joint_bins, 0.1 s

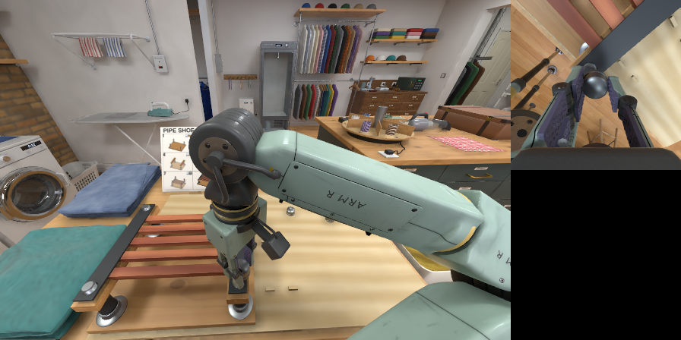R joints 93 107 -40 137 -40 107 -151, 421 -58 188, 0 -1 -100, 51 -86 0, 30. Torso joints 618. Base. Camera 241 -28 510, 81 -26 -52, -31 -95 0

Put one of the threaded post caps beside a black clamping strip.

127 127 127 131 126 126 128 1 127 128 128 128
